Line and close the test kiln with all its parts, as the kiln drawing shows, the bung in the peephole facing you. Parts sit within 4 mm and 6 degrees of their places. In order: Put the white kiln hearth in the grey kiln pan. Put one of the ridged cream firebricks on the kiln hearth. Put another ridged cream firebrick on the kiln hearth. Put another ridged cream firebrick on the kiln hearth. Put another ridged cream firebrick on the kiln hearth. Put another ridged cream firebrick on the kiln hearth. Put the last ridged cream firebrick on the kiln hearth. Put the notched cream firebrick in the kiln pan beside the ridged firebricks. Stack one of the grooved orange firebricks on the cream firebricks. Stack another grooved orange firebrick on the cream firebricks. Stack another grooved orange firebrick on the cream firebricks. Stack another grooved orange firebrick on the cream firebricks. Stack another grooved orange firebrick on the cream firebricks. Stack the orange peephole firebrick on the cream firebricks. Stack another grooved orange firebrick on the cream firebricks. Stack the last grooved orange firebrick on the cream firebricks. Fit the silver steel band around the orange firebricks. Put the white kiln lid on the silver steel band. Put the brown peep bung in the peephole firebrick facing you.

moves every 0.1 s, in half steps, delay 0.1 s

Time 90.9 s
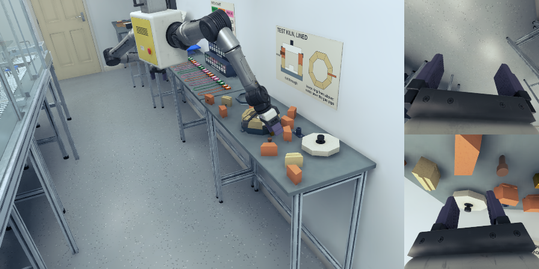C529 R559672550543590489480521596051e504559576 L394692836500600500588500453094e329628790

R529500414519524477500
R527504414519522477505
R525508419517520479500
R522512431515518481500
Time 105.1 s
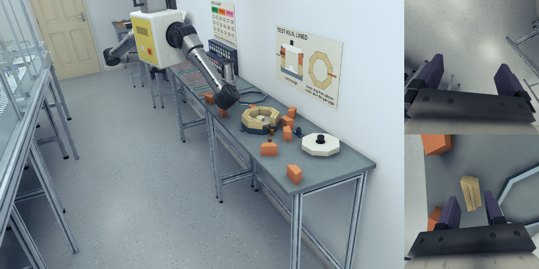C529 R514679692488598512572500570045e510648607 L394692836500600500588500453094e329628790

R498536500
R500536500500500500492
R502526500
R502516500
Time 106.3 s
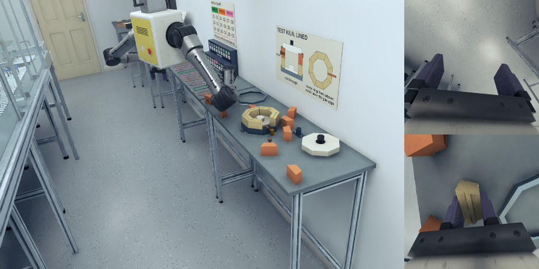C529 R513689693488598512572500570031e507650607 L394692836500600500588500453094e329628790

R502452498
R505436488500496500500
R509434479500492500500
R514452469500490500500
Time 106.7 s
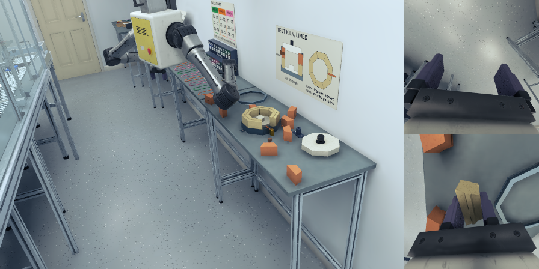C529 R514678691488598512570500571031e510648606 L394692837500600500588500453094e329628790

R516474465500488500500
R511492477
R505498490
R500500500
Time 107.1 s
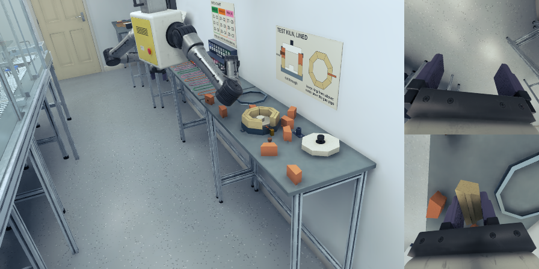C529 R517673685487598512566500575031e513640600 L394692836500600500588500453094e329628790

hold
R502500496498498498500
R509494477498492498500
R519488453500484498500
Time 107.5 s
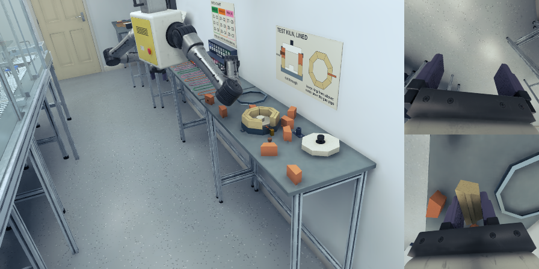C529 R518673684488599510564500577031e513638598 L394692837500600500588500453094e329628790

R531484426500476500500
R538484410498472500500
R535484416498474498500
R530486432500478498500
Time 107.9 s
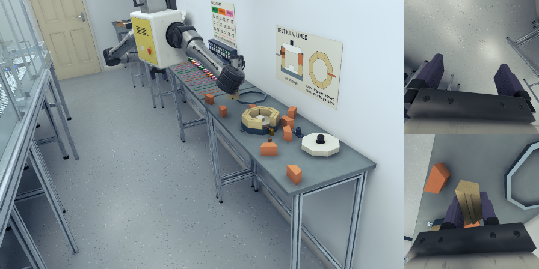C529 R524670669487599508551500586031e515620587 L394692836500600500588500453094e329628790

R526486441500480500500
R526486443500480500500e553310515
R528486442500480500500e550316535
R530486440500480500500e528352536
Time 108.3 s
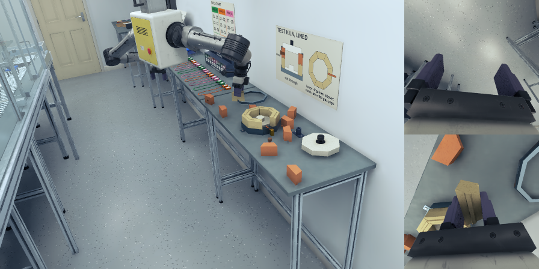C529 R529667656486599506536500593031e522586583 L394692836500600500588500453094e329628790

R528486432500478500500
R535482416498474500500
R544480405498470500500
R548478403500468500500
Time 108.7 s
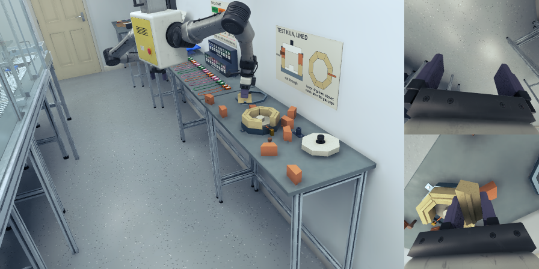C529 R536664640485599503519500598031e526557590 L394692836500600500588500453094e329628790

R546480403500466500500
R546482403498466500500
R544486401498466502500
R546488401500466502500
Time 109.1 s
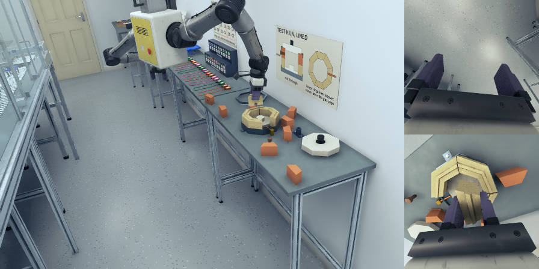C529 R547660619485599499495500600031e521546591 L394692836500600500588500453094e329628790

R544494405500466502500
R537510414498470502500
R528526432498476502500
R517536459500484502500
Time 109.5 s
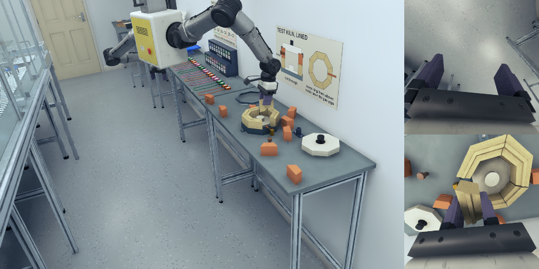C529 R555660599484599496473500596031e516548587 L394692836500600500588500453094e329628790

R507532482
R500518496
hold
hold
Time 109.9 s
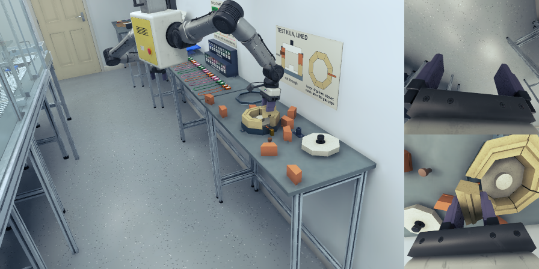C529 R557665595483598495469499595031e518554585 L394692836500600500588500453094e329628790

R500500500
R500508502
R500528502
R500542504
R500544508
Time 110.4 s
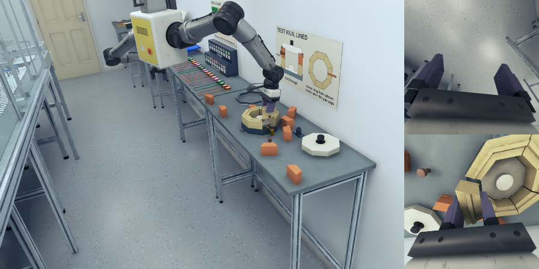C529 R557668596483598495469500595031e518557585 L394692836500600500588500453094e329628790

R500538508
R498534506
R498528504
R498524502
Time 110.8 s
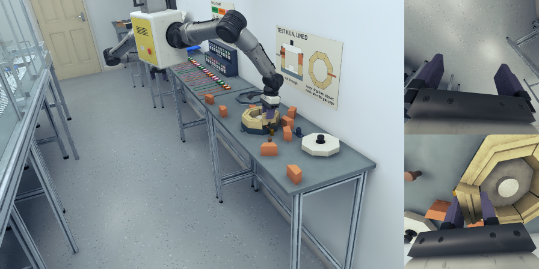C529 R556677597483598495468500595031e520564584 L394692836500600500588500453094e329628790

R500518500
R500518500
R502516500
R502516500
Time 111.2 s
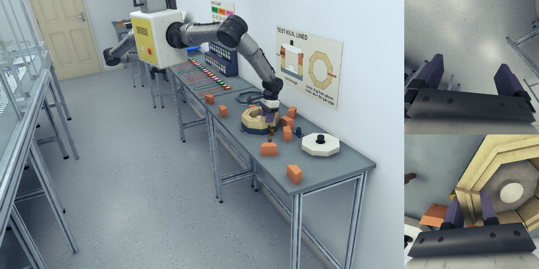C529 R556681597483598495469500595031e521569583 L394692836500600500588500453094e329628790

R500514500
R500508500
hold
hold
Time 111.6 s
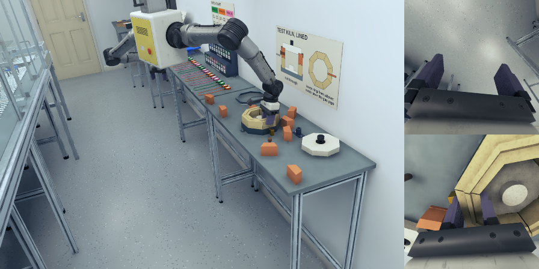C529 R556684597483598495468500595031e521571583 L394692836500600500588500453094e329628790

R500504500500500500514
R500504500500500500513
hold
hold
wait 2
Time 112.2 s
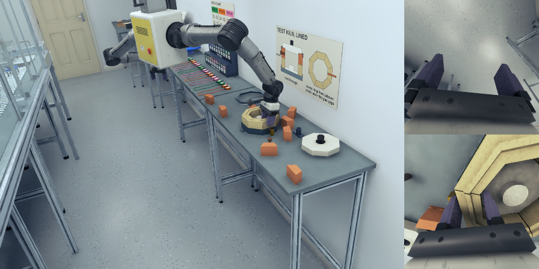C529 R556684597483598495468500595044e521572583 L394692836500600500588500453094e329628790

R500490500
R500468500
R500452504500494500500
R497456522502482498500e499454510
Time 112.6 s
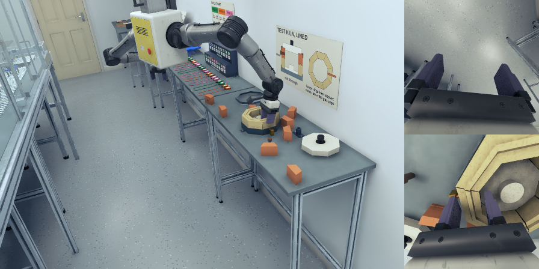C529 R556678598484598494467500594044e520566583 L394692836500600500588500453094e329628790

R492470540506470498500e503470510
R489486547508466498500
R491494550506464498505
R493496548506462496500
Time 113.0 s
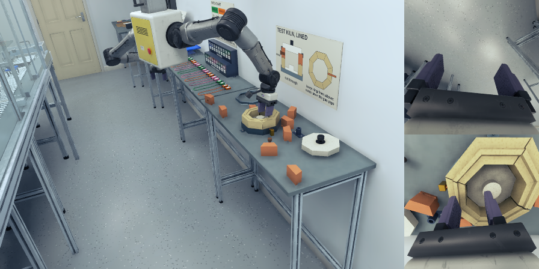C529 R555674607486599495445497584044e521562585 L394692836500600500588500453094e329628790

R493498548506462496500
R491498548506464496500
R491498548506464498497
R491498548506464498500
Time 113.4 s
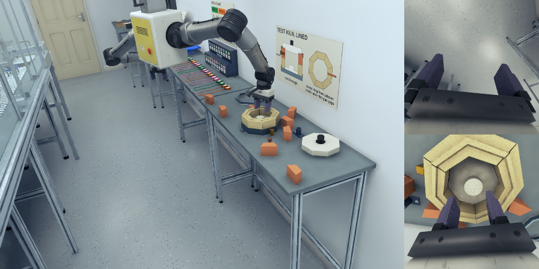C529 R553674617490599496424495565049e521563585 L394692836500600500588500453094e329628790

R491500548506462496500
R489502545504462496507
R491502546504464496500
R491502548504464496500
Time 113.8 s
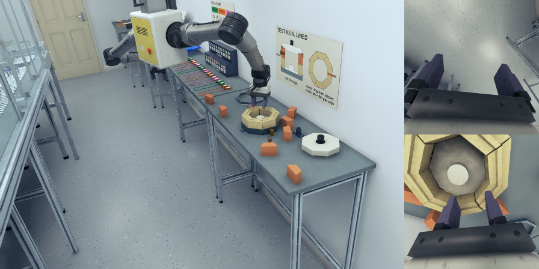C529 R551674626493600497411495545046e522566584 L394692836500600500588500453094e329628790

R491502548504462496500
R491504548504462496500
R493504548502464496500
R493506550502464496500
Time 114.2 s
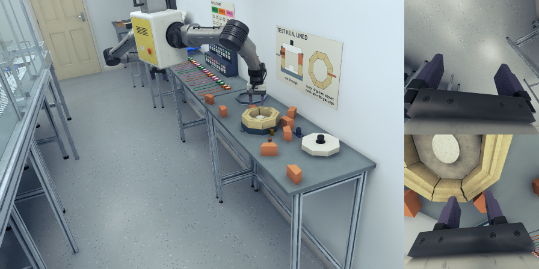C529 R550674636496600499402497518046e522573583 L394692836500600500588500453094e329628790

R493510548502464496500
R493514544502466496500
R494518538502472498500
R494522528502480498500
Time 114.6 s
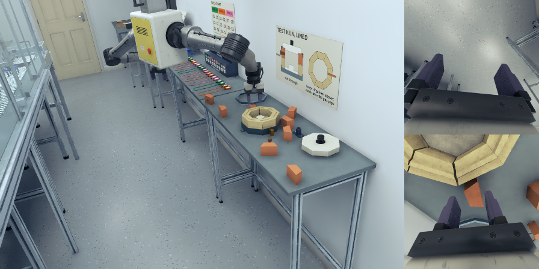C529 R548677646499600499400499492046e522585583 L394692836500600500588500453094e329628790

R497522518500488498500
hold
R500504502
hold
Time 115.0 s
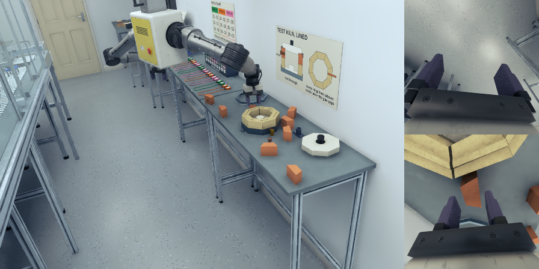C529 R548680649500600500401500485046e521595583 L394692836500600500588500453094e329628790

hold
R500512498
R500524498
R498532500
